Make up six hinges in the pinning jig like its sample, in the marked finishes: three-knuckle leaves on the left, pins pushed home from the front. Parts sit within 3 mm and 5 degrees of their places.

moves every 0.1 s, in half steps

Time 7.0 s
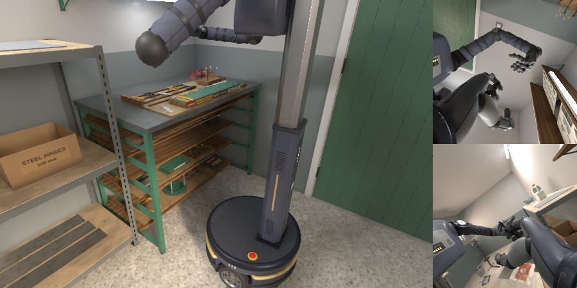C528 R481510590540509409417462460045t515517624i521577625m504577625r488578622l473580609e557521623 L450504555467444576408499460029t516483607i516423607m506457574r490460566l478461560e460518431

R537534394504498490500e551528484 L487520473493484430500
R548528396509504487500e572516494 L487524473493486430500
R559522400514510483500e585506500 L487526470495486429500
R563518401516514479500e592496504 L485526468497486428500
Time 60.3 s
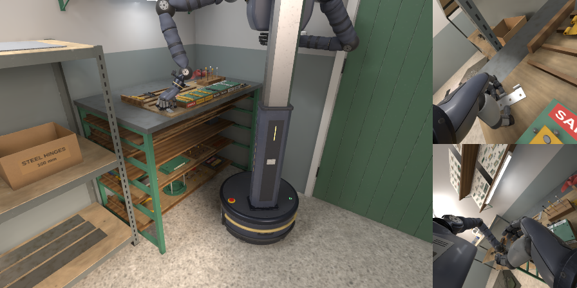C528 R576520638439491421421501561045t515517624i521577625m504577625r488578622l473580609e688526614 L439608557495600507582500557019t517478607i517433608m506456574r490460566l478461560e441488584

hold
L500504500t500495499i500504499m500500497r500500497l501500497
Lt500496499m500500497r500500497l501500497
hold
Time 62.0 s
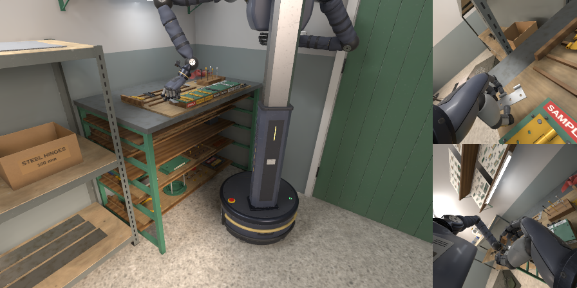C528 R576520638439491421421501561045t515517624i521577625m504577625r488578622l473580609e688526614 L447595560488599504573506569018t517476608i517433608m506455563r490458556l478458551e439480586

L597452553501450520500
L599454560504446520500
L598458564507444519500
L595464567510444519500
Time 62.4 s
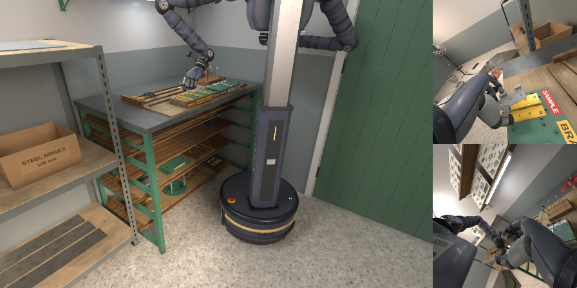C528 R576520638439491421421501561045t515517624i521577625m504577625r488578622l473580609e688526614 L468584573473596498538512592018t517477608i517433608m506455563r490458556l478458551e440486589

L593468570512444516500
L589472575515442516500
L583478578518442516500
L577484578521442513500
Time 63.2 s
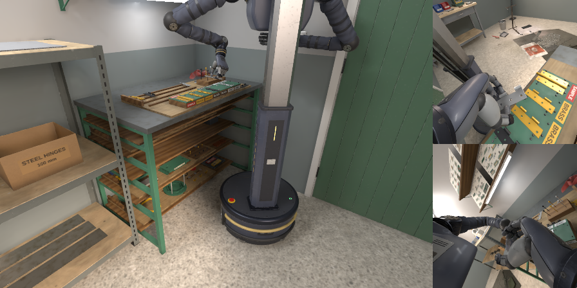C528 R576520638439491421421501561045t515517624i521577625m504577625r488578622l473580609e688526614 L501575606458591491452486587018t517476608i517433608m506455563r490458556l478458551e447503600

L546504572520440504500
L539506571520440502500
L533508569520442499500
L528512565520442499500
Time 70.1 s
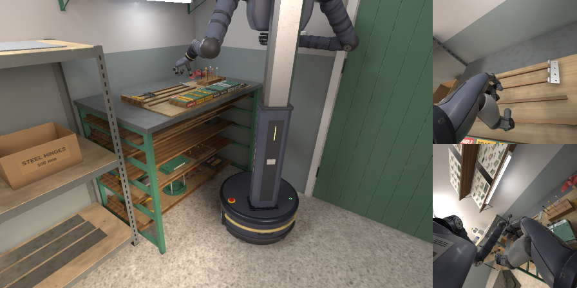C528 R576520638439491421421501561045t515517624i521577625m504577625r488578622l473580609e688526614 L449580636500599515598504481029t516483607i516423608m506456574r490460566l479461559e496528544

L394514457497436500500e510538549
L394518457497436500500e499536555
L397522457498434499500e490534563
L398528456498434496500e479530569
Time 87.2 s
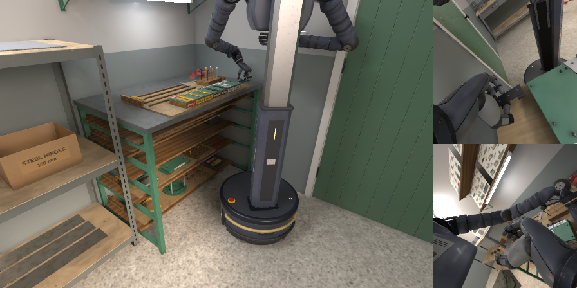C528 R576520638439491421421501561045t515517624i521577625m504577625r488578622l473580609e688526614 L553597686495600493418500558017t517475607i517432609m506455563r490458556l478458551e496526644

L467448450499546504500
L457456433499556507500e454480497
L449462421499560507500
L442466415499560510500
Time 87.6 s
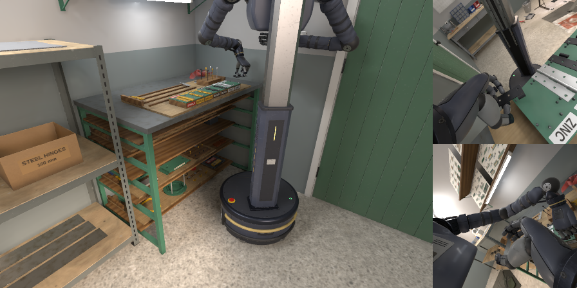C528 R576520638439491421421501561045t515517624i521577625m504577625r488578622l473580609e688526614 L545588674489599496443497582017t517475607i518432609m506455563r490458556l478458551e486522643

L435472411499558510500
L432480408499556510500
L429486408499556510500e443468480
L425494410499554510500e444462482
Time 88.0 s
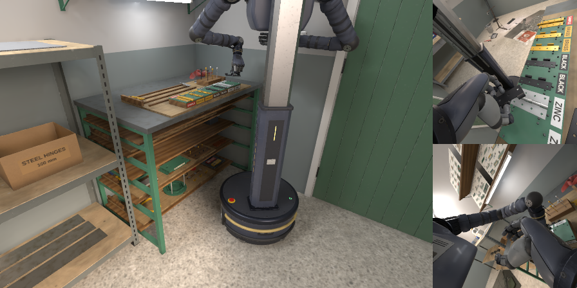C528 R576520638439491421421501561045t515517624i521577625m504577625r488578622l473580609e688526614 L529582652481598505489493599017t517475607i518432609m506455563r490458556l478458551e473517637

L421502415498552509500
L419508416493552508500
L415516421493552505500
L414524425493550502500
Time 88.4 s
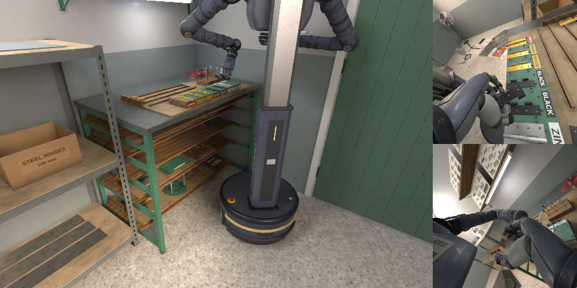C528 R576520638439491421421501561045t515517624i521577625m504577625r488578622l473580609e688526614 L511583634480597511529495596017t517475607i518432609m506455563r490458556l478458551e461512629

L416530435492548501500
L424534447490544496500
L447540464493530496500
L469540481497516497500
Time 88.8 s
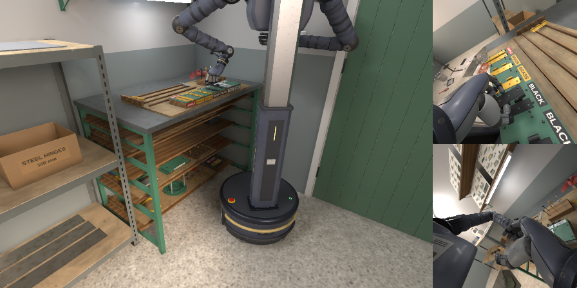C528 R576520638439491421421501561045t515517624i521577625m504577625r488578622l473580609e688526614 L496590623485598511556499583017t517475607i518432609m506455563r490458556l478458551e454507620

L487524494
L497506500497502500500
hold
L500500500500500500500
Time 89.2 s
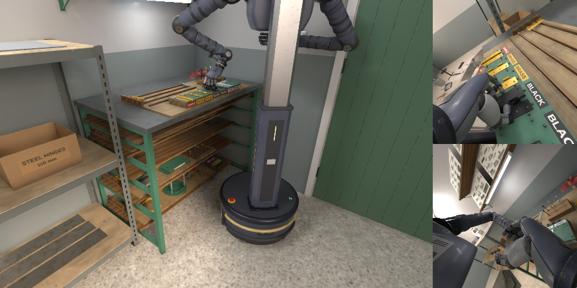C528 R576520638439491421421501561045t515517624i521577625m504577625r488578622l473580609e688526614 L493594622486599510560500580017t517475607i518432609m506455563r490458556l478458551e454507620

hold
L500500497502500501500
L503504497501500508500
L504508495501502514500
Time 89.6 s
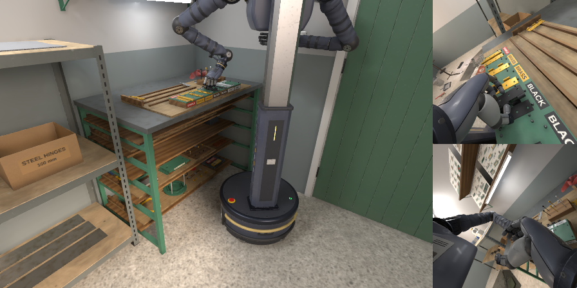C528 R576520638439491421421501561045t515517624i521577625m504577625r488578622l473580609e688526614 L493595621484598510560501580017t517475607i518432609m506455563r490458556l478458551e455508620

L501508498501502511500
L499504502
L499502502502500501500
L496502502
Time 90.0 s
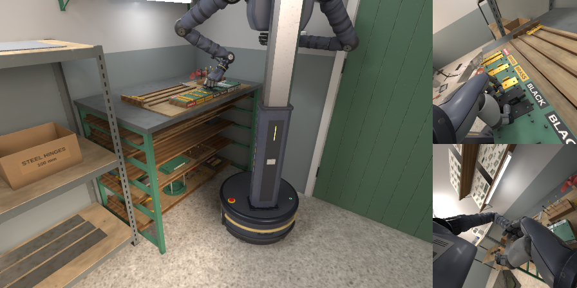C528 R576520638439491421421501561045t515517624i521577625m504577625r488578622l473580609e688526614 L493596621479597511561504579017t517475607i518432609m506455563r490458556l478458551e457511621

hold
L500502500
L502502501498500499500
L503502500498500496500
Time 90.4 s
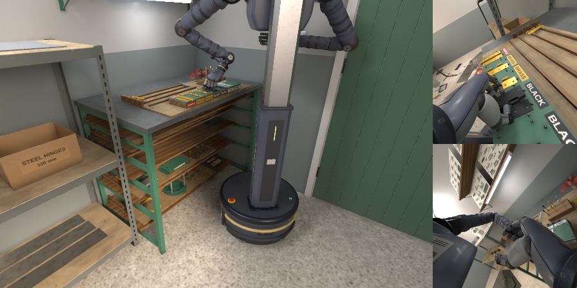C528 R576520638439491421421501561045t515517624i521577625m504577625r488578622l473580609e688526614 L493597621479597511561504579017t517475607i518432609m506455563r490458556l478458551e457511621

L501504498497500495500
L501504498495500493500
L500502500
L500500500498500499500
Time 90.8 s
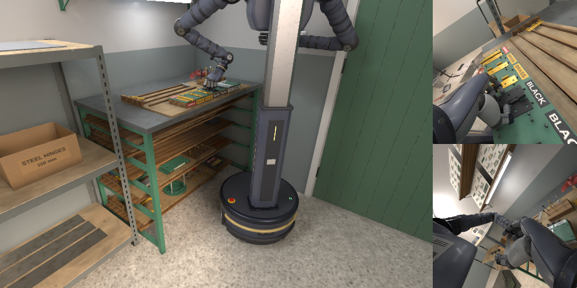C528 R576520638439491421421501561045t515517624i521577625m504577625r488578622l473580609e688526614 L493598621483598509561503579017t517475607i518432609m506455563r490458556l478458551e456510621

hold
hold
L500502500498500499500
L499504502498502496500
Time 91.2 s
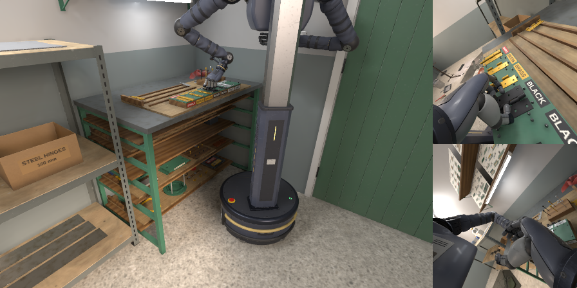C528 R576520638439491421421501561045t515517624i521577625m504577625r488578622l473580609e688526614 L493598621483598508561504579017t517475607i518432609m506455563r490458556l478458551e456510621

L500504503498502496500
L502504501497502497500
Li501510495m500500499r500499500
hold
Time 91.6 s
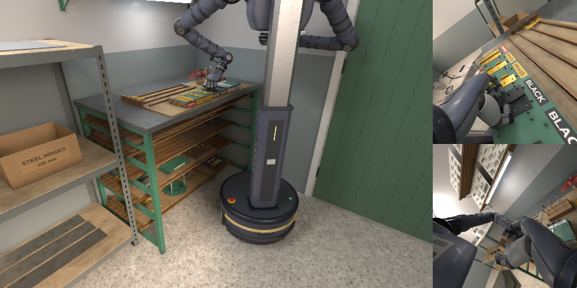C528 R576520638439491421421501561045t515517624i521577625m504577625r488578622l473580609e688526614 L493598621486599507562504578017t518475606i518432609m506455563r490458556l478458551e456510621

L500502500
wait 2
Lt500497500i501505498
L500500500t499500500i500501500
L500498500t500502500i500498500
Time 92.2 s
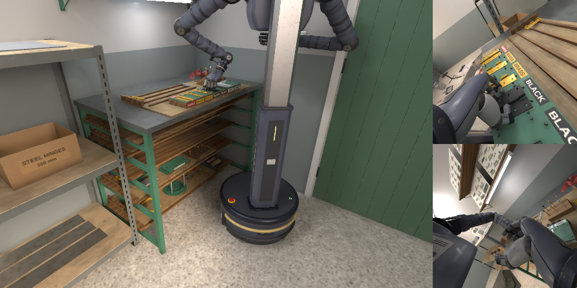C528 R576520638439491421421501561045t515517624i521577625m504577625r488578622l473580609e688526614 L493598621486599507562504578017t518475607i517432609m506455562r490457556l478458551e456510621

L500498500t500503500i500497500
L500496500t500504500i500495500
L500490500t499507500i499492499m500501504r500502503l501502502
L500478500500498500500t499505500m500501506r500503504l500501503
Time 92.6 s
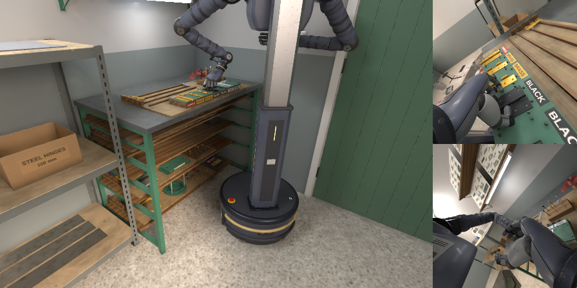C528 R576520638439491421421501561045t515517624i521577625m504577625r488578622l473580609e688526614 L493597621486599507562504578024t517480607i517427609m506456563r490457557l478458551e456509621

L499468502504496501500i499496499m500499507r500502507l501502506
L493468508513486503500m500500506l500501504
L488472516523472507500m500500505r500500504
L483474528536460510500m500501504r500500502l500500502
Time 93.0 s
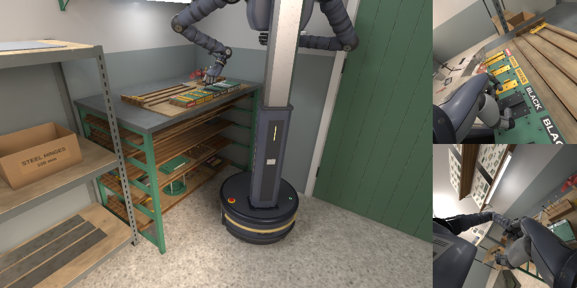C528 R576520638439491421421501561045t515517624i521577625m504577625r488578622l473580609e688526614 L492590624482597514552497585029t517483607i516423608m506456571r490460563l478460556e452505619

L478472534543452514500r500500502
L477472536545446515500r500500502
L476474537546444514500l500500501
L474474539545444513500
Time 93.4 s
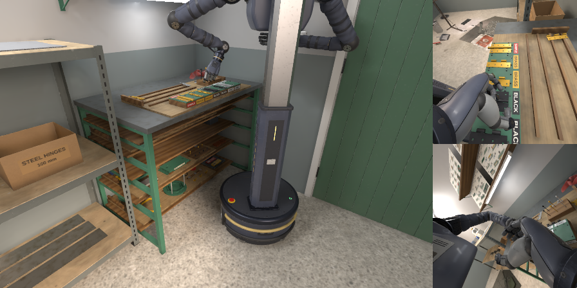C528 R576520638439491421421501561045t515517624i521577625m504577625r488578622l473580609e688526614 L487585631464587533522474594029t517483607i516423608m506456574r490460566l478460558e448501615

L471474539543444514500
L470476537542442516500l501500501
L467478538542442516500
L464478535541442514500l501501501
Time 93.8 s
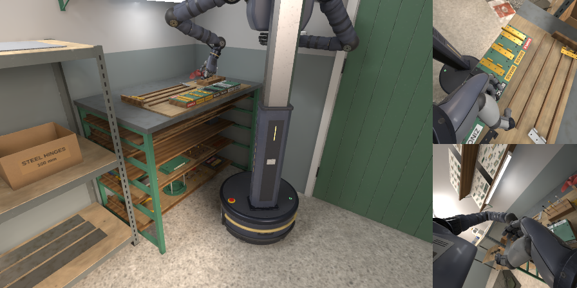C528 R576520638439491421421501561045t515517624i521577625m504577625r488578622l473580609e688526614 L478578641436567537483441579029t517483607i516423608m506456574r490460566l479460559e446498612

L463480534541440514500
L461482532539440516500
L460482531538440517500
L458484530538440517500
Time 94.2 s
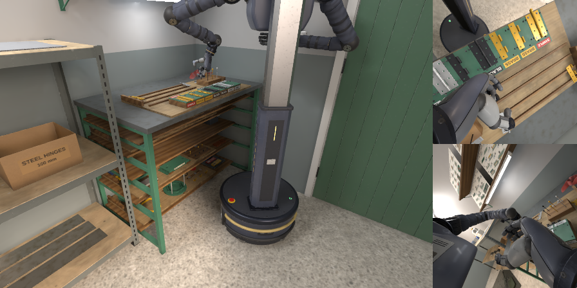C528 R576520638439491421421501561045t515517624i521577625m504577625r488578622l473580609e688526614 L469573648415549519462418544029t517483607i516423608m506456574r490460566l479461560e445496611

L455486527539440516500
L452488524538440517500
L451490523535440518500e497490503
L447494520535440518500
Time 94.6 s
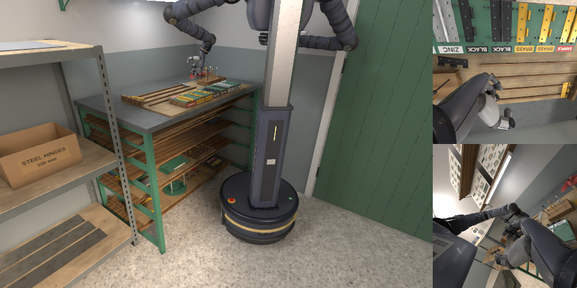C528 R576520638439491421421501561045t515517624i521577625m504577625r488578622l473580609e688526614 L458570652407536489463407501029t517483607i516423608m506456574r490460566l479461560e445494611

L446496519537440519500
L446498514537440519500
L443498511534440519500
L441500507534438519500
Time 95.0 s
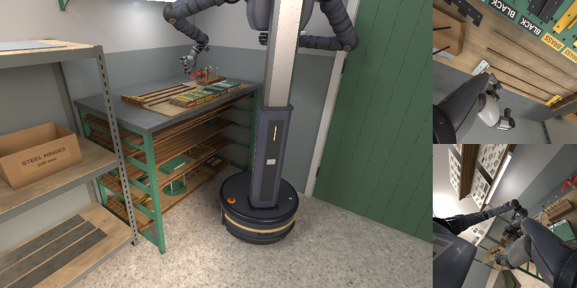C528 R576520638439491421421501561045t515517624i521577625m504577625r488578622l473580609e688526614 L445569654416531455486408463029t517483607i516423608m506456574r490460566l479461560e445494610

L441504504535438520500
L441506501534440522500
L440508498533440523500
L440510495533440523500
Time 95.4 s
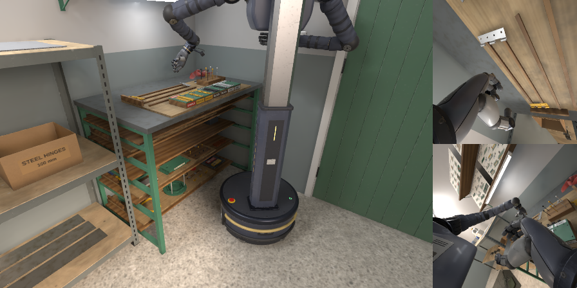C528 R576520638439491421421501561045t515517624i521577625m504577625r488578622l473580609e688526614 L433570653439534428524422442029t517483607i516423608m506456574r490460566l479461560e445494610

L438510491534440525500
L440512487533440526500
L441516483531440525500
L441516480531442525500
